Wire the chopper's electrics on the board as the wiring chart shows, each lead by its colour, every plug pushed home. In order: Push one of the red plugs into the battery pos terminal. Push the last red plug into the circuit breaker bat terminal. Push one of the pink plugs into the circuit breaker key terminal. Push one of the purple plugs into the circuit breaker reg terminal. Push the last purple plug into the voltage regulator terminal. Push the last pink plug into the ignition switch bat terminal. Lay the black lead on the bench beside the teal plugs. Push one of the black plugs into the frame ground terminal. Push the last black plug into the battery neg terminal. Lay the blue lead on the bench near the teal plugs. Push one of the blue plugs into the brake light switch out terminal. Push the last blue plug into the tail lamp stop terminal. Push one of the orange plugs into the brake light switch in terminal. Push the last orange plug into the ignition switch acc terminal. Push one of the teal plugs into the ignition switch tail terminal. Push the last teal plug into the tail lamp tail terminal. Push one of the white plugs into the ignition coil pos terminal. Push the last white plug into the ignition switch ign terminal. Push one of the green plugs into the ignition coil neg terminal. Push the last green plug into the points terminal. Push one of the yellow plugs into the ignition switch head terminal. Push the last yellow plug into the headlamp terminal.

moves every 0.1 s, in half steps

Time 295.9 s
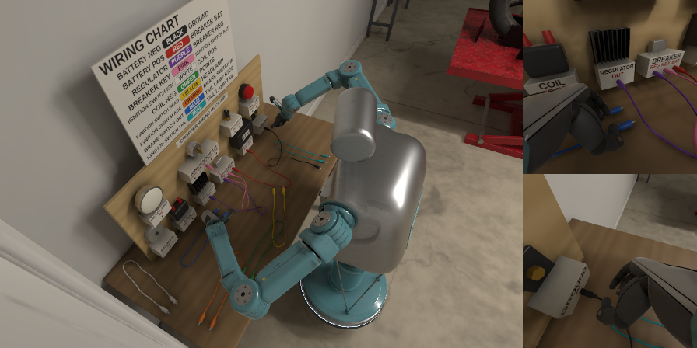C551 R498762537438578490548548573010t518529606i518566608m506543574e582689535 L438773416528582550587500451011t518471606i518435607m506456574e478721316

R528498475504534500500e488490497
R526498474504534500500
R526500474506534499500
R523498474506534499500
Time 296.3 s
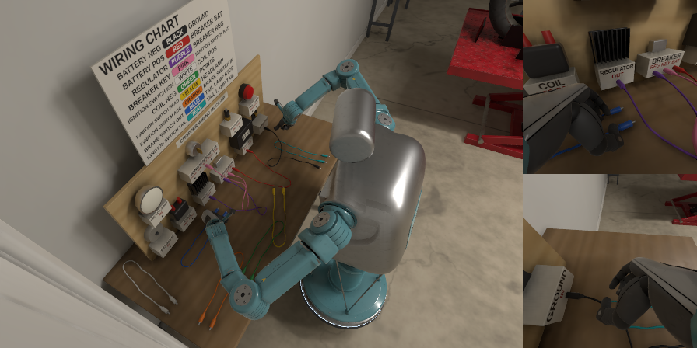C551 R504761532438577511567546559010t518529606i518566608m506543574e579688535 L438773416528582550587500451011t518471606i518435607m506456574e477721315

R522500476504534498500
R519500477504534498500
R520502475504534498500
R520500475506534499500
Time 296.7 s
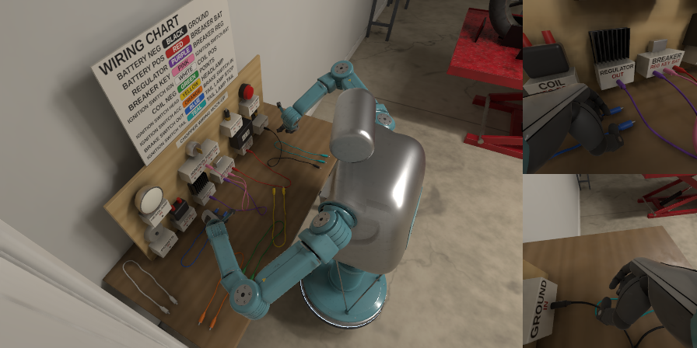C551 R509761527443577528580543541010t518529606i518566608m506543574e573688533 L438773416528582550587500451011t518471606i518435607m506456574e477721316

R519500477506534499500
R516500477506534499500
R516500477504534500500
R518500476503534499500
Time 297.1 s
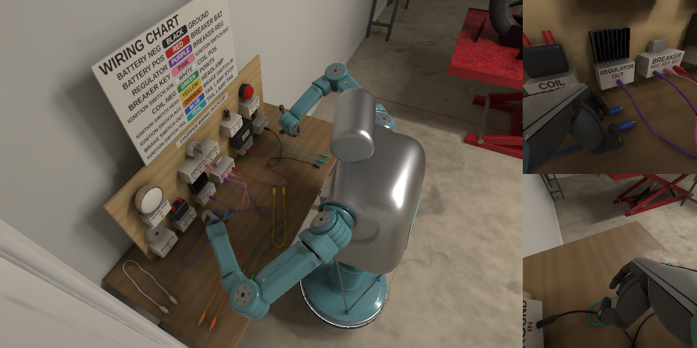C551 R513761523453576544588542522010t518529606i518566608m506543574e567689531 L438773416528582550587500451011t518471606i518435607m506456574e477721316

R519500474504534498500e469500485
R516502475506534499500
R516502475504534498500
R516504475500534496500
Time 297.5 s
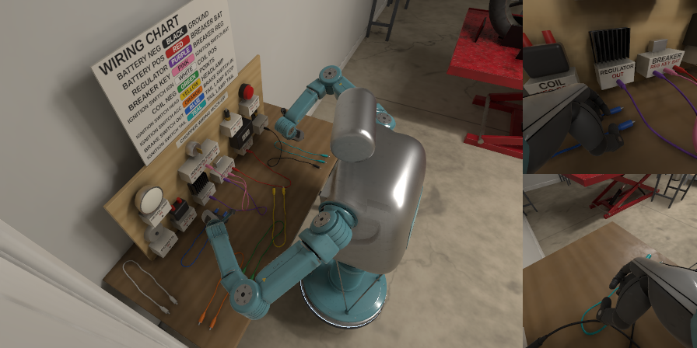C551 R518761518467575557592540500010t518529606i518566608m506543574e560690528 L438773416528582550587500451011t518471606i518435607m506456574e477721316

R518502476499534494500
R515502476499534494500
R513506475497534493500
R512508472497534493500
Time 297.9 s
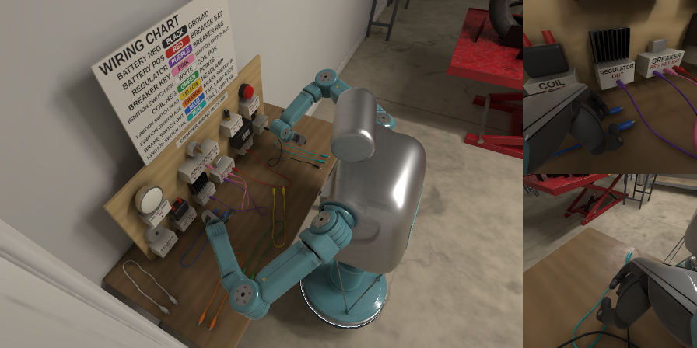C551 R521762513485577562590536477010t518529606i518566608m506543574e556692526 L438773416528582550587500451011t518471606i518435607m506456574e477721316

R512508472497534493500
R512508472497534493500e481498488
R512508472499534494500e482488487
R511506474499534494500
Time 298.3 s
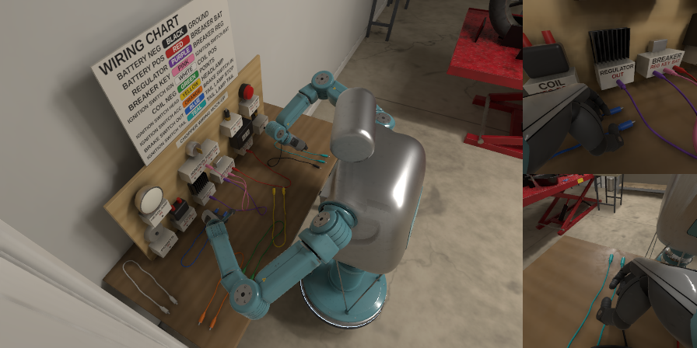C551 R525764507504578563583532454010t518529606i518566608m506543574e552692523 L437773416528582550587500451011t518471606i518435607m506456574e477721316

R512506477497534493500
R512508481496532495500
R511506483496532495500
R513506482495534497500
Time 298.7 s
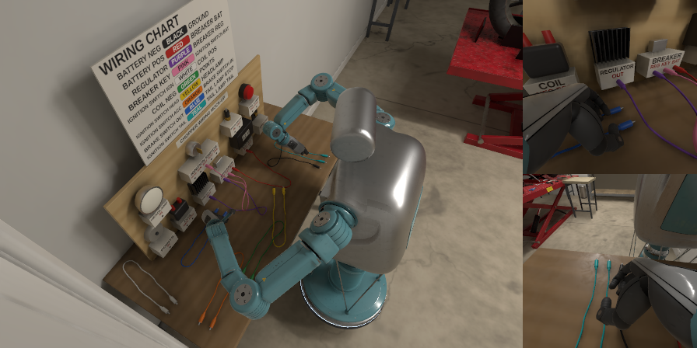C551 R528765502522579557570528435010t518529606i518566608m506543574e552695523 L438773416528582550587500451011t518471606i518435607m506456574e478721316

R513506482494534499500
R514504485491534499500
R514502485491534499500
R514504485491534499500
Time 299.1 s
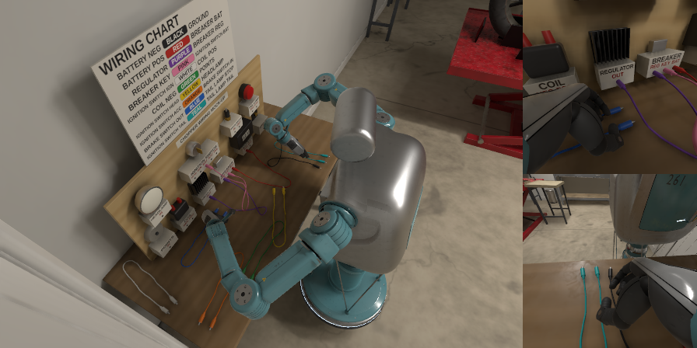C551 R532766498536582545552523418010t518529606i518566608m506543574e555697526 L438773416528582550587500451011t518471606i518435607m506456574e478721316

R513506487494534499500
R513508487494534499500
R513508487493532500500
R513508487491532499500
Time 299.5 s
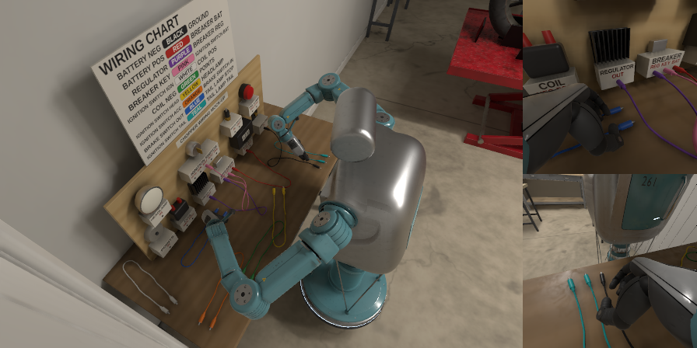C551 R535768495546583531530518407010t518529606i518566608m506543574e561699529 L438773416528582550587500451011t518471606i518435607m506456574e478721316

R514508485491534499500
R514508485492534497500
R515508488494534499500
R514506490493534500500
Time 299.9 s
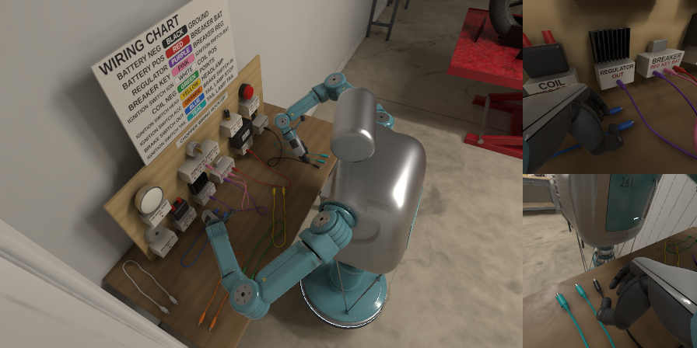C551 R538769491552584514506513401010t518529606i518566608m506543574e568701532 L438773416528582550587500451011t518471606i518435607m506456574e478721316

R514506490493534500500
R514508490491534499500
R514508490491534499500
R514506492494532499500
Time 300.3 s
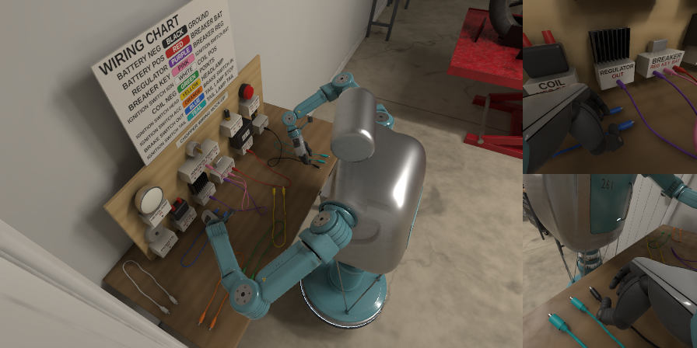C551 R541771488554584496481507402010t518529606i518566608m506543574e577703535 L438773416528582550587500451011t518471606i518435607m506456574e478721316

R514506492494532499500
R514508492491534499500
R513510494491534499500
R513510494493532500500
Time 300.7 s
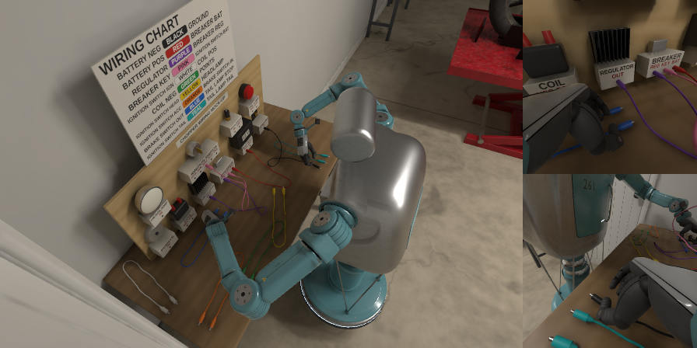C551 R543772486552583478458502409010t518529606i518566608m506543574e587705536 L438773416528582550587500451011t518471606i518435607m506456574e478721316

R510508495496528500500
R508504495496522500500
R507502497496514500500
R504502498497508501500
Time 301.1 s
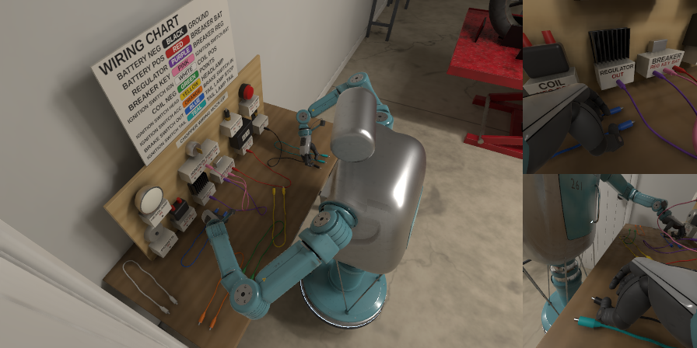C551 R545773485548582469446500416010t518529606i518566608m506543574e595705537 L438773416528582550587500451011t518471606i518435607m506456574e478721316

hold
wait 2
R503502499
R507506497
R509510496
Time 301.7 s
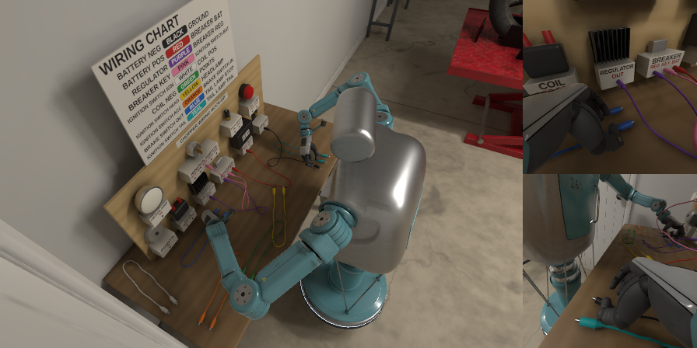C551 R546774484548582469445500416010t518529606i518566608m506543574e596706537 L438773416528582550587500451011t518471606i518435607m506456574e478721316

R510514495
R510520495
R509524496
R506524499
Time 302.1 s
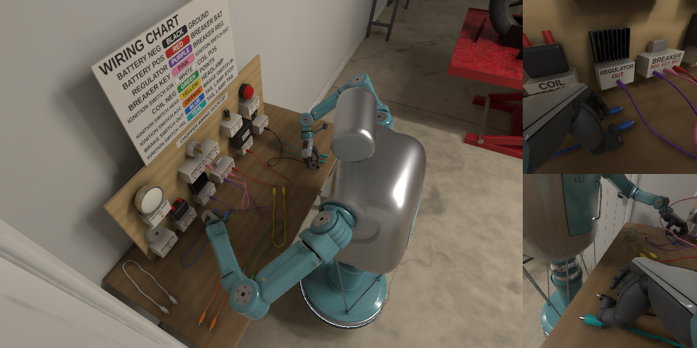C551 R548777484548582468445500416010t518529606i518566608m506543574e596707537 L438773416528582550587500451011t518471606i518435607m506456574e478721316

R503520499
R500518500
R502520501
Rt497500500
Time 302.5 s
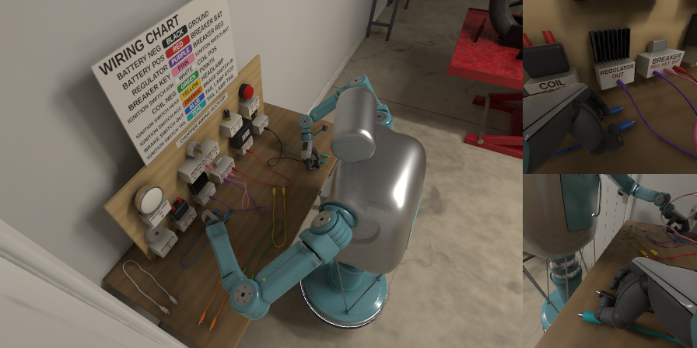C551 R547780484548582469445501416011t521529606i518566608m506543574e595708536 L438773416528582550587500451011t518471606i518435607m506456574e478721316

Rt495500500
Rt494500500
Rt493500500
Rt494503500i500497500
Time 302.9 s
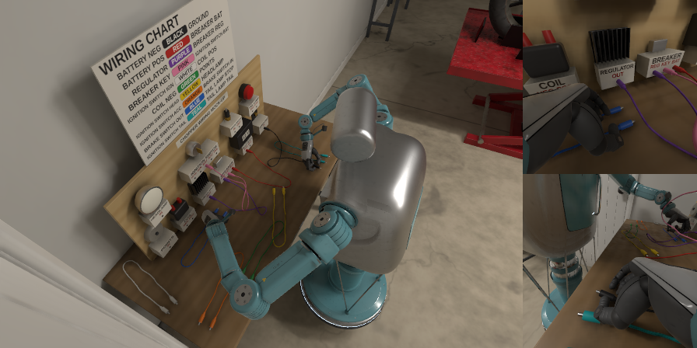C551 R547780484548582470445502416011t521529606i518565608m506543574e595708536 L438773416528582550587500451011t518471606i518435607m506456574e478721316

Rt496505500i500495500
Ri500495500
Ri500495500
Rt496504500i501495500
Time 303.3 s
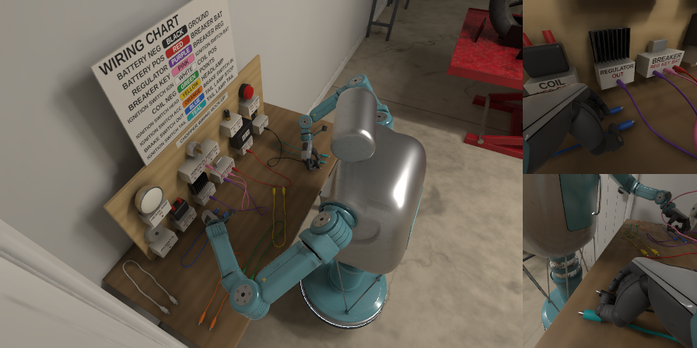C551 R547780484548582470445502416003t522533606i518560608m506543574e595708536 L438773416528582550587500451011t518471606i518435607m506456574e478721316

Ri501495500
Rt496502501i501495500
Rt496498500i500498499
Rt496501499i500496497m500500499
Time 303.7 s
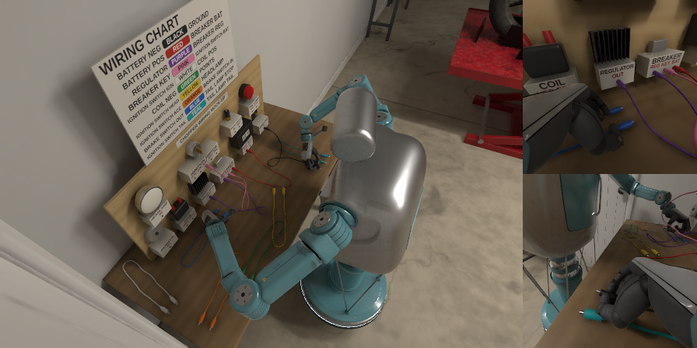C551 R547780484548582470445501416001t522534606i519557608m506543574e595708536 L438773416528582550587500451011t518471606i518435607m506456574e478721316

Rt497504498i501494496m500500497
Rt496506497
R504512500t496507497i501492496m500500497
R504512500497502501500m500500497
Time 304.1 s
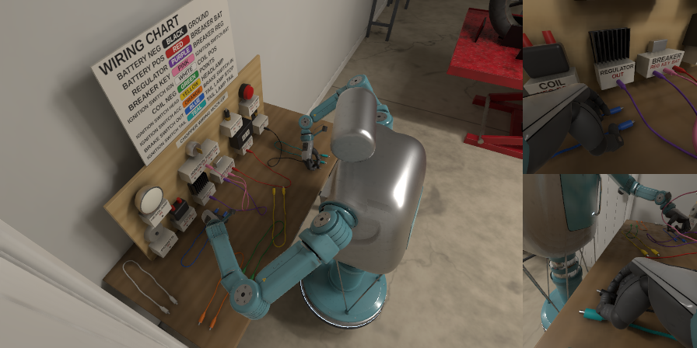C551 R547780484548582470445501416001t522534606i518557608m506543570e595708536 L438773416528582550587500451011t518471606i518435607m506456574e478721316

Rm500500497
R504512500497500501500m500500497
hold
Rm500500497
hold
Rm500500497
hold
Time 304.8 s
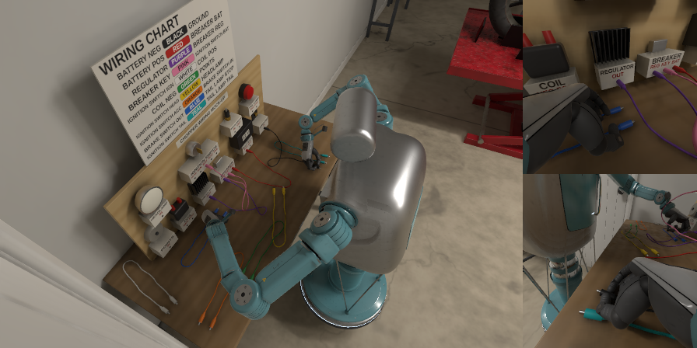C551 R547780484548582469445501417001t522534606i518557608m506543564e595708536 L438773416528582550587500451011t518471606i518435607m506456574e478721316

hold
R504504500m500502499
R504496500
R503488499
